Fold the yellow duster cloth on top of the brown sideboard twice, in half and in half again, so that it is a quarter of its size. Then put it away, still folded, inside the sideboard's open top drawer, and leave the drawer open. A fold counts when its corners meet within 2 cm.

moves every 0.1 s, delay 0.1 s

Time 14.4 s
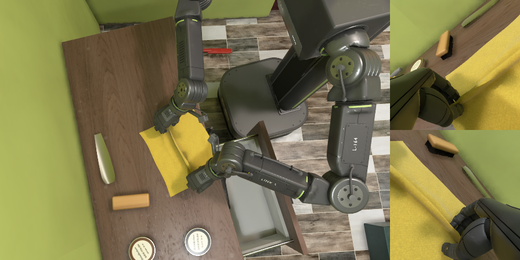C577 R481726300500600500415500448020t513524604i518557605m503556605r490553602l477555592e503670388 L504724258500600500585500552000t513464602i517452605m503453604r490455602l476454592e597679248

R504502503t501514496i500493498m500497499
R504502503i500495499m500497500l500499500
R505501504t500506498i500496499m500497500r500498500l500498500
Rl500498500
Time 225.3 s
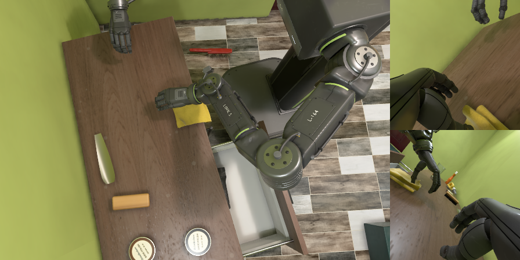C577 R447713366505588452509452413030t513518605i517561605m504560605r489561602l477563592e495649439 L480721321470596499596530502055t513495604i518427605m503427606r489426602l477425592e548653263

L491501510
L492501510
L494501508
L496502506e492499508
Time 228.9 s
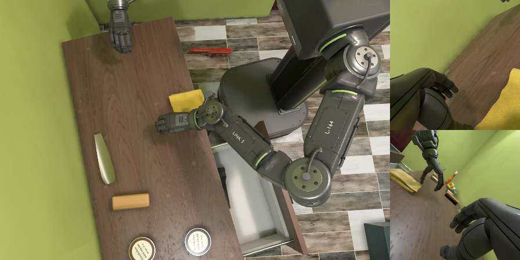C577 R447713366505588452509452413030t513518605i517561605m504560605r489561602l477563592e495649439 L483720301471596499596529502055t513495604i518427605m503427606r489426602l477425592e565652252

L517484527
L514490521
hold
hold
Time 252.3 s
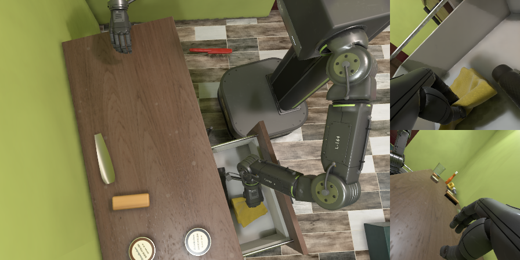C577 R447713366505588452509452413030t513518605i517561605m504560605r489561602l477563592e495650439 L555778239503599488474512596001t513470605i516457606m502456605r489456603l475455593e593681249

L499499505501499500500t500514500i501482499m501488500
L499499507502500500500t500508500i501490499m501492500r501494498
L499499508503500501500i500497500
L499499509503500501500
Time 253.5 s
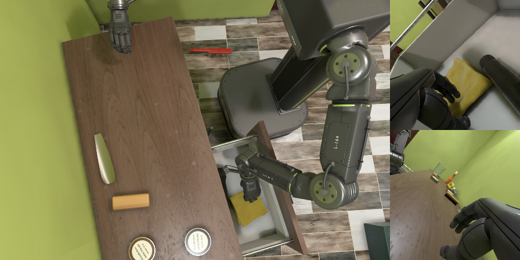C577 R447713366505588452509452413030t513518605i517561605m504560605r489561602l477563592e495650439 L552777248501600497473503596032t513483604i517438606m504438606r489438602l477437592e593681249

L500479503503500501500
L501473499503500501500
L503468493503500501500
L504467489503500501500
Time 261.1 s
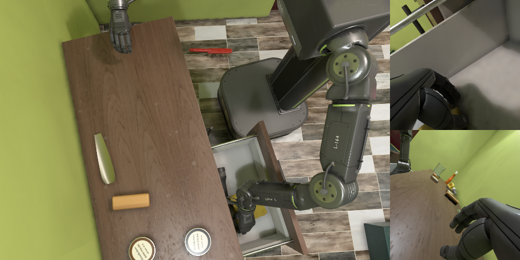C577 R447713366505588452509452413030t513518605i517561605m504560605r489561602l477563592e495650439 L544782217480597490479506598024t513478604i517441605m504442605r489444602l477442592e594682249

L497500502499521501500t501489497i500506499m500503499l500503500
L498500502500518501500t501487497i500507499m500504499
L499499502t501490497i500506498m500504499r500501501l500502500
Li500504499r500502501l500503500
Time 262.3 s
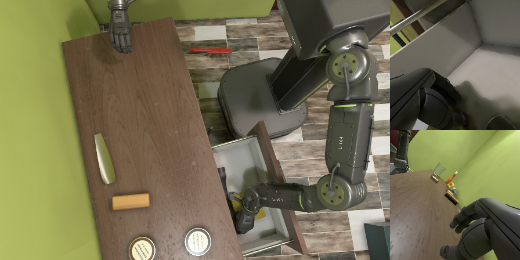C577 R447713366505588452509452413030t513518605i517561605m504560605r489561602l477563592e495650439 L543782218478597495504506600019t513476604i517445605m504445605r490443602l477443592e597680248

L500497500
L500493500r500500501
L500488501r500501500
L501483502501499498500r500502500
L504479508503497495500
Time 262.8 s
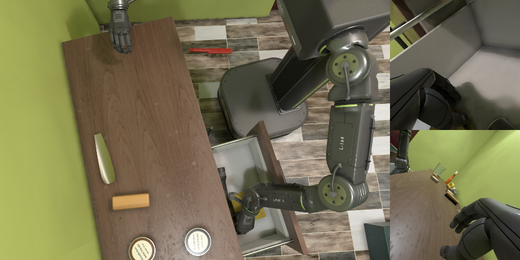C577 R447713366505588452509452413030t513518605i517561605m504560605r489561602l477563592e495650439 L543780218478597495504506600019t513477605i517445605m504445605r490442602l477443592e598679248

L508475516504495493500
L513473527506494491500r500501500
L518473539507493489500
L518475546507493488500
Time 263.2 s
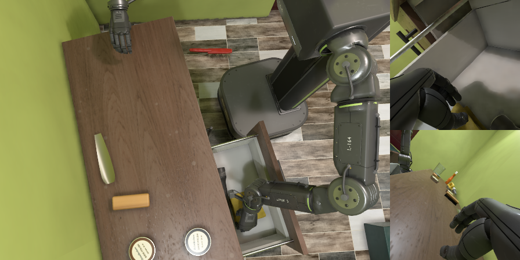C577 R447713366505588452509452413030t513518605i517561605m504560605r489561602l477563592e495650439 L546771224487599499498501600019t513477605i517445605m504445605r490444602l477443592e603671246

L518478549506493489500
L513484539505495492500
L507491523
hold
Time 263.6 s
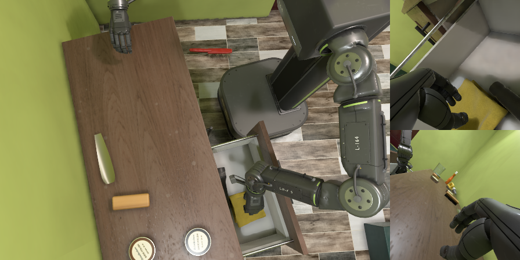C577 R447713366505588452509452413030t513518605i517561605m504560605r489561602l477563592e495650439 L552764239498600505490495599019t513477605i517445605m504445605r490445602l477443592e605669245

L501499502
hold
hold
hold
L500505489497498503500t500503500i500496500m500496500r500496500l500496500
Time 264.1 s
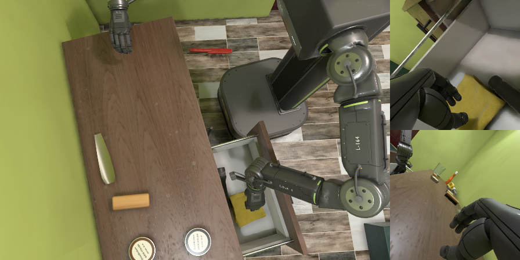C577 R447713366505588452509452413030t513518605i517561605m504560605r489561602l477563592e495650439 L552764240499600506490494599019t513477605i517445605m504445605r490445602l477443592e605669245

L498512476494496506500t500509500i500491500m500491500r500491500l500491500
L495518463491494509500t500509500i500491500m500491500r500491500l500490500
L491520457490493510500t500507500r500494500
L487521456490493510500
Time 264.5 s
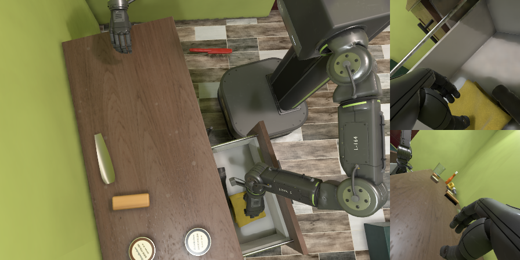C577 R447713366505588452509452413030t513518605i517561605m504560605r489561602l477563592e495650439 L551767233493600500486499599034t513483605i517437605m504438605r490437602l477435592e604671246

L484520460491493509500e478520505
L483518470493495507500e476519505
L484516479495497504500
L489515489497499502500
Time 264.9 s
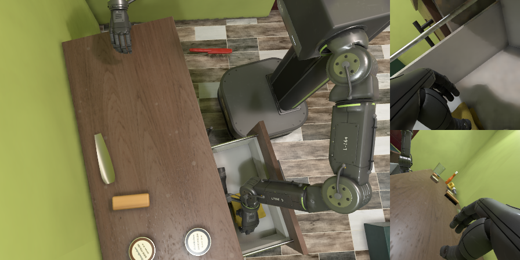C577 R447713365505588452509452413030t513518605i517561605m504560605r489561602l477563592e495650439 L545776217482598488477507597039t513487605i517435605m504435605r490435602l477432592e595679248

L493513496
L498511500
L499509501
hold
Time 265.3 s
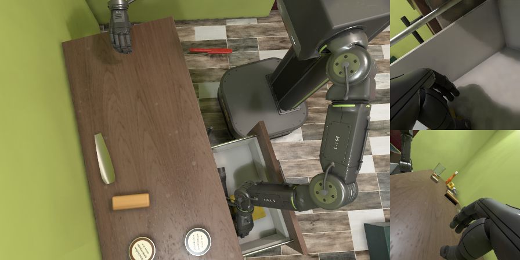C577 R447713366505588452509452413030t513518605i517561605m504560605r489561602l477563592e495650440 L542780215481597487477509597039t513487605i517435605m504435605r490435602l477432592e592682249

hold
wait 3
L501500500
hold
L500501501
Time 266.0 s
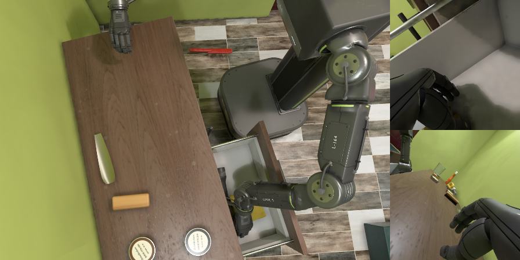C577 R447713366505588452509452413030t513518605i517561605m504560605r489561602l477563592e495650439 L542782215481597487477509597039t513487605i517435605m504435605r490435602l477432592e592683249

L500500501
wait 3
L500501501501500501500t500497500i500501500r500502500l500502500
L500501501502501501500t501492499i500504500m500501500
L500501502503504501500t501487498i500506499m500503500r500504500l500505500
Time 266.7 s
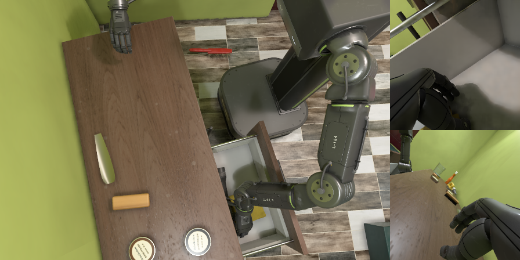C577 R447713366505588452509452413030t513518605i517561605m504560605r489561602l477563592e495650439 L542782216481597488477507597036t512484604i517436605m504435605r490436602l477434592e592683249

L499500502501509501500t501485497i500507499m500504500
L498499503500514501500t500491498m500504499r500505500l500506500
L497499505499517500500t501492498i500505499m500505499r500506500l500506500
L497499505498519500500t500497500i500503500m500503500r500505500
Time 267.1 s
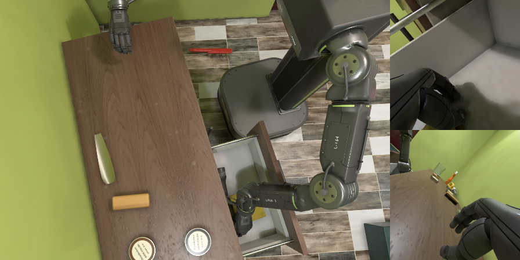C577 R447713366505588452509452413030t513518605i517561605m504560605r489561602l477563592e495650439 L541782216479597491488506599017t513471602i517443604m504440604r490440602l476439592e593682249

L498499505498521500500t500495499i500504500m500503500r500504500l500503500
L499499504498518500500t500496499i500504500m500503500r500503500l500503500
L500499503499512500500t500495499i500504499m500504500r500503500l500503500
L500499501i500504499r500503500l501503500
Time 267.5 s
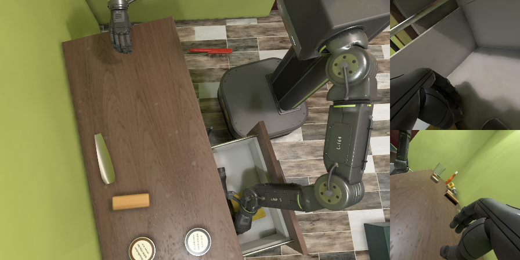C577 R447713366505588452509452413030t513518605i517561605m504560605r489561602l477563592e495650439 L540782218478597494513509599006t514465601i517449604m504445604r490446602l476445592e596681248

Lt500497500m500503500r500503500l501503500
Lt499512504i500496502m500500501r500498500l500498500
hold
hold
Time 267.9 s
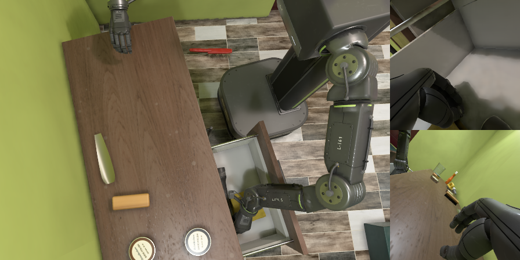C577 R447713366505588452509452413030t513518605i517561605m504560605r489561602l477563592e495650439 L540782218478597495514509599009t513469603i517448605m504446605r490447602l477445592e597681248

hold
L500495501
L500490501
L501484501500499500500
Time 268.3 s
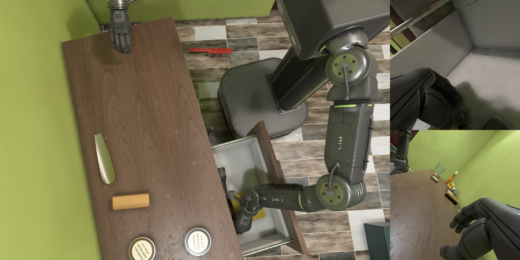C577 R447713366505588452509452413030t513518605i517561605m504560605r489561602l477563592e495650439 L540782218478597495514509599017t513475605i517446605m504446605r490445602l476444592e597681248

L503480504501497499500
L509479512503493496500
L515480523505489494500
L521483533505487492500
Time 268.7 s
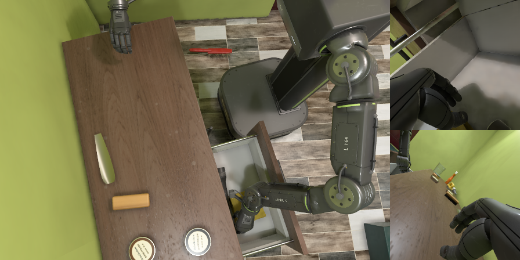C577 R447713366505588452509452413030t513518605i517561605m504560605r489561602l477563592e495650439 L542775220480598495509506599017t513476605i517446605m504446605r490445602l476444592e600676247

L524487537505487492500
L518492528504491494500
L510496515
hold
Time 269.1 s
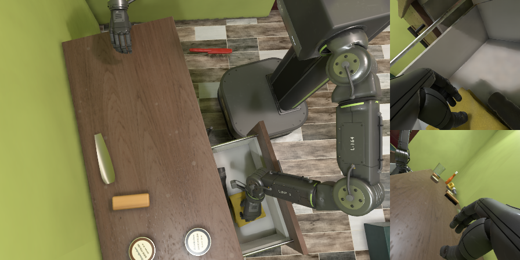C577 R447713366505588452509452413030t513518605i517561605m504560605r489561602l477563592e495650439 L549771231489599499495501600017t513476605i517446605m504446605r490445602l476444592e603672246

hold
hold
L499504488499493500500t500502500i500498500m500498500r500498500l500498500
L496509476498487500500t500505500i500495500m500495500r500495500l500495500
L492513469497483501500t500505500
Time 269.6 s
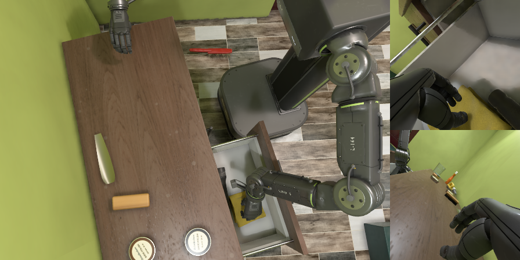C577 R447712366505588452509452413030t513518605i517561605m504560605r489561602l477563592e495650439 L549772229489599498491501600019t512477605i517445605m504445605r490444602l476442592e601674246

L490513470497482501500
L490511477497483501500
L492510485497484501500
L494510492498489501500e480511505
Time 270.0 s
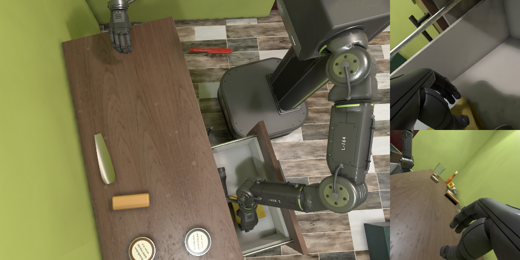C577 R447713365505588452509452413030t513518605i517561605m504560605r489561602l477563592e495650439 L546776220489599494472503596027t512481605i517441605m504441605r490440602l476439592e596678248

L497511497e485510505
L498510499
L500509501
hold
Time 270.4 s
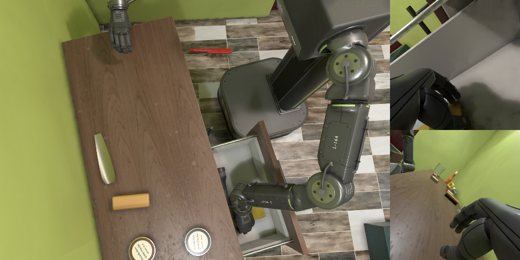C577 R447713366505588452509452413030t513518605i517561605m504560605r489561602l477563592e495650439 L544781217489599491463504593027t512481605i517441605m504441605r490440602l476439592e590683250

L501502501
hold
hold
hold
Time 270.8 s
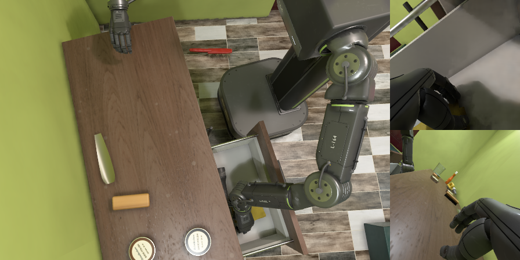C577 R447713366505588452509452413030t513518605i517561605m504560605r489561602l477563592e495650439 L544782217489599491463504593027t512481605i517441605m504441605r490440602l476439592e590683250

hold
L500500501
L500501500
L500502500
hold
Lm499499500
hold
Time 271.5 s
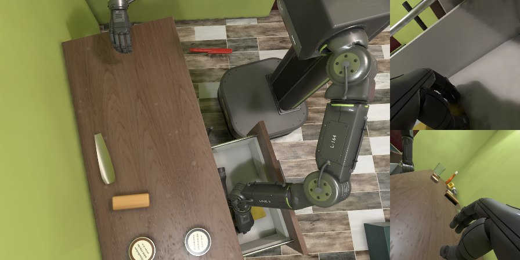C577 R447713366505588452509452413030t513518605i517561605m504560605r489561602l477563592e495650439 L544782217489599491463505593027t512481605i517441605m503441605r490440602l476439592e590684250

hold
Lm500499501
hold
Lm500498501
Lm500498501
L500501501499502500500t501496499i500502499m501500500r500505500l500505500
L499502502499504500500t501491498i500505499m500502500r500506500l500506500
L499501502499506500500t502485496i500507498m500503499
L499501503499508500500t501487497i500506499m500503499
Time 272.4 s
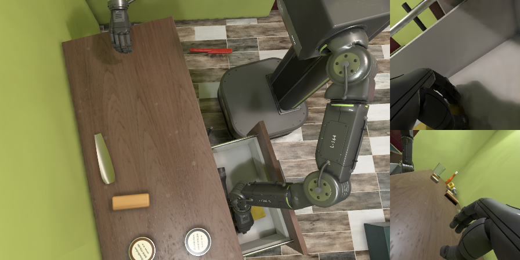C577 R447713366505588452509452413030t513518605i517561605m504560605r489561602l477563592e495650439 L544782217489599490465505593023t513477604i517443605m504441605r490444602l476443592e590684250

L499501503499509500500i500505499m500503500r500502500l501502500
L498501503499510500500t500496499m500503500r500502500
L498501503500509500500t500497499i500503500m500503500r500503500l500502500
Lm500503500r500503500l500502500
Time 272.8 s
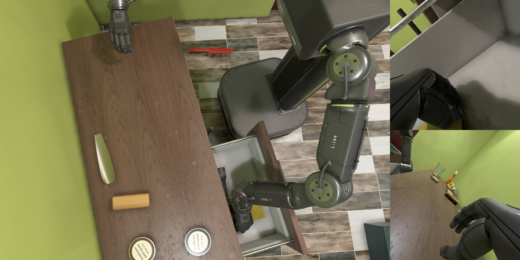C577 R447713366505588452509452413030t513518605i517561605m504560605r489561602l477563592e495650439 L543782218489599490476507597004t514465601i517450603m503446604r490447602l477446592e591683250

Lt500498500i500502500l500503500
Lt500500501r500502500
Lt499503502i500499501r500502500
Lt499504502m500500501r500502500l500502500
L501501501t499505502i500498501r500502500
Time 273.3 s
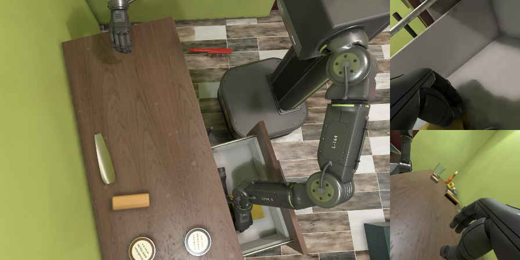C577 R447713366505588452509452413030t513518605i517561605m504560605r489561602l477563592e495650439 L543782218489599491479507598005t513467603i517451604m503448604r490451602l477450592e591683250

Ll500502500
Lt500504501m500500501r500502500
hold
L500498500t500504501i500499500m500499501
L500497501
L500495501t500503501i500498500r500499500l500499500
L500493501t500505501i500497501m500497501r500495501l500495500
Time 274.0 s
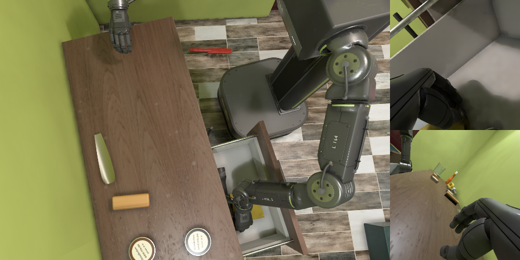C577 R447713366505588452509452413030t513518605i517561605m504560605r489561602l477563592e495650439 L543782218488599491479506598010t513471604i517449605m503448605r490453602l477451592e592683249

L500490500t500507501i500494501m500495501r500491500l500492500
L501487500t500507500m500495500r500492500
L503485503500501500500i500496500r500493500l500494499
L505484508502503499500
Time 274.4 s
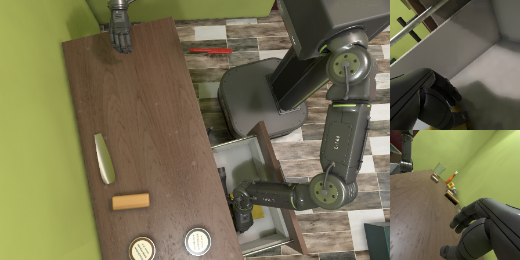C577 R447713366505588452509452413030t513518605i517561605m504560605r489561602l477563592e495650439 L543779218488599491479506598022t513478604i517444606m503443605r490445602l477444592e594680248

L508483517504504498500r500498500l500497500
L512482527505505497500
L516483536506506496500
L517484543506507496500
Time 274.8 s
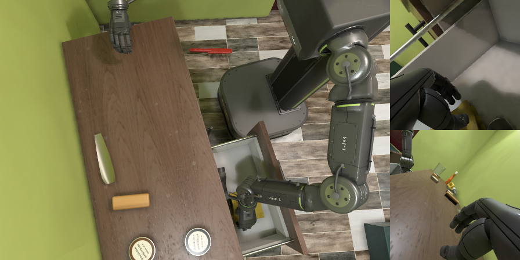C577 R447713366505588452509452413030t513518605i517561605m504560605r489561602l477563592e495650439 L545774223490599495484503599024t513479604i517442605m503442605r490442602l477440592e598676247

L515488537505505496500
L509493523503503498500
hold
hold
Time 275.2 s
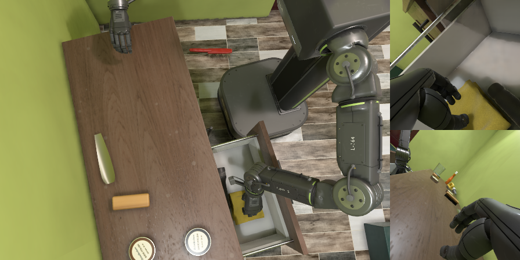C577 R447712366505588452509452413030t513518605i517561605m504560605r489561602l477563592e495650439 L551769236494600501490499599024t513479604i517442605m503442605r490442602l477440592e603672246

hold
hold
L507505494499493499500t500503500i500497500m500496500r500497500l500497500
L513511487499486498500
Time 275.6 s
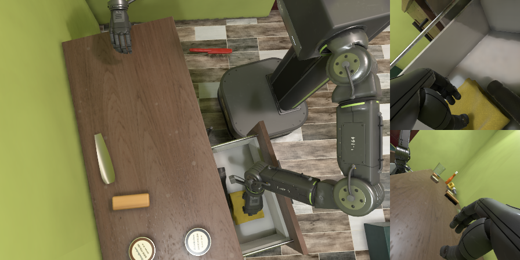C577 R447713366505588452509452413030t513518605i517561605m504560605r489561602l477563592e495650439 L551769236494600501488498599026t513480604i517442605m503442605r490441602l477439592e603672246

L517517483498481497500
L517518482498480497500
L514519486498482497500
L510518490499486498500
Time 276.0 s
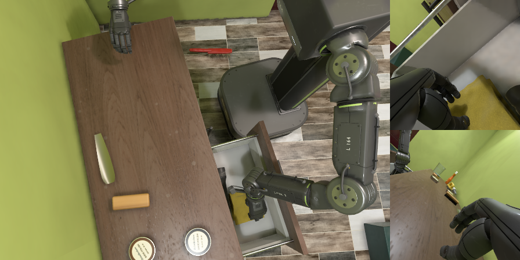C577 R447713366505588452509452413030t513518605i517561605m504560605r489561602l477563592e495650439 L556775230498600499468500595031t513482604i517439605m503439605r490439602l477437592e601675247

L505515495499492499500
L502511498
L501507500
hold
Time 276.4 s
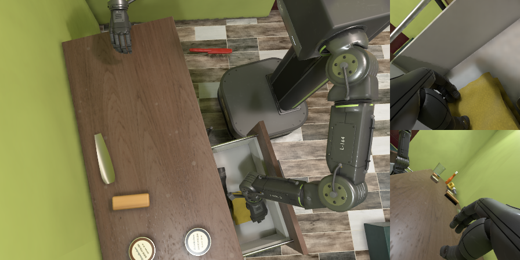C577 R447713366505588452509452413030t513518605i517561605m504560605r489561602l477563592e495650439 L558781228499600498459502591031t513482604i517439605m503438605r490439602l477437592e597679248

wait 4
L500500501
L500501501
L501501501
L501501501
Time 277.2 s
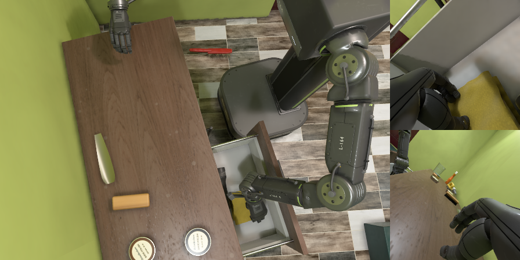C577 R447713366505588452509452413030t513518605i517561605m504560605r489561602l477563592e495650439 L558782228499600497459502591031t513482604i517439605m503438605r490439602l477437592e597680248

L501501501
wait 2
Lt500501501m500501501
L500501500
hold
Lt499501500i500499500
hold
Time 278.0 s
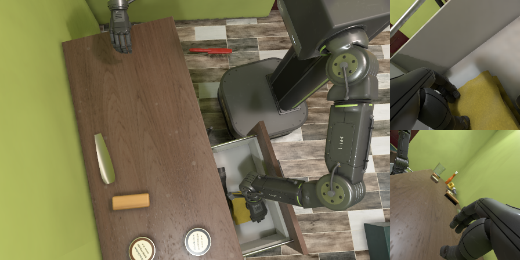C577 R447713366505588452509452413030t513518605i517561605m504560605r489561602l477563592e495650439 L558782228499600497459502591031t513482605i518439605m503439606r490439602l477437592e597681248

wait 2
L501501501i501499500
hold
Lt500501500
Li500499500
Lm500500499
L500501501500500500500
L500501501499500499500
L500501500498502499500
L500501498498505499500t499502500
L499501496499508500500
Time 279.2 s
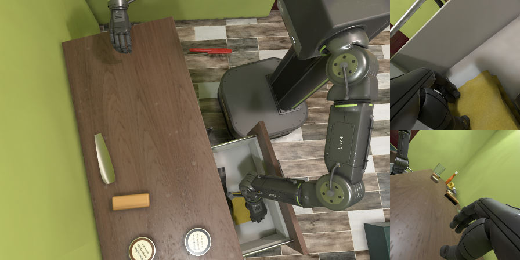C577 R447713366505588452509452413030t513518605i517561605m504560605r489561602l477563592e495650439 L558782228500600496460504592031t513482604i518439605m504439605r490439602l477437592e596681248

L499501494500510500500
L499501494500511500500
L499501494500511500500t501499500m500499501r500501500l500501500
L498501494499511500500t502493500i500502500m500500501r500505500l500505500
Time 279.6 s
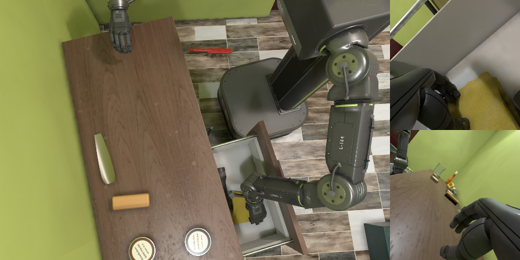C577 R447713366505588452509452413030t513518605i517561605m504560605r489561602l477563592e495650439 L557782226500600496470504595033t511484604i518439605m504439604r490439602l477437592e597680248

L498501494499510500500t502488498i499505499m500501500
L499501496499508500500t502486497i499506499m500503499
Lt501492498r500503500l500503500
Lt500499500i500502500m500501500
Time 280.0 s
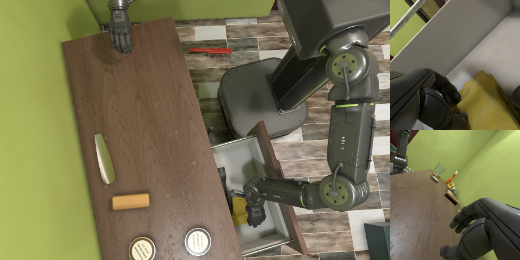C577 R447713366505588452509452413030t513518605i517561605m504560605r489561602l477563592e495650439 L556782224499600496482504598021t513475603i517443604m504441604r490443602l477442592e598680248

Lt500503502i500500501r500502500l500502500
Lt500504502m500500501r500502500l500502500
Lr500502500
Li501501500m500502501r500503500l500502500
Lt500501500l500502500
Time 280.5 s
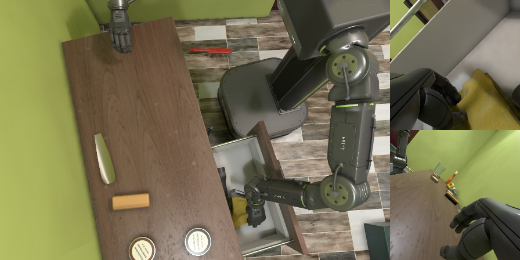C577 R447713366505588452509452413030t513518605i517561605m504560605r489561602l477563592e495650439 L557782224499600495483504598019t513474604i517444605m503442605r490447602l477445592e599679248

L500499500t500502500l500502500
Lr500501500
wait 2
L501498501
L501495501
L500491501
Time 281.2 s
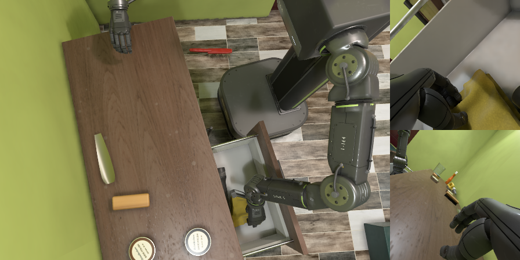C577 R447713366505588452509452413030t513518605i517561605m504560605r489561602l477563592e495650439 L557782224499600495483504598020t513476604i518444605m503444605r490449602l477447592e599679248

L499485502
L496481504500498500500t500505501i500496500m500496500r500493500l501493500
L492478506500493500500t500506501i500494500m500495500
L489480507501490500500r500493500l501493500
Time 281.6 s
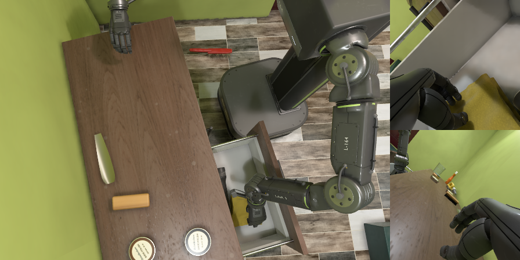C577 R447713366505588452509452413030t513518605i517561605m504560605r489561602l477563592e495650439 L556777224499600495483504598021t513477604i518444605m503443605r490448602l477446592e600677247

L492486505500492500500r500494500l500494500
L496493503500496500500
hold
hold
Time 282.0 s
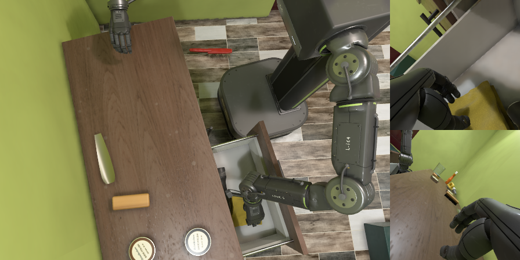C577 R447713366505588452509452413030t513518605i517561605m504560605r489561602l477563592e495650439 L553772226499600496473504596031t513482605i518439605m503439605r490439602l477437592e600675247

L512502493500493500500t500497500i500501500m500501500r500501500
L524504486500486500500t500496500i500504500m500504500r500505500l500503500
L531506482501482501500
L529506484501484501500t500497499i499500500m500501500r500503500l500504500
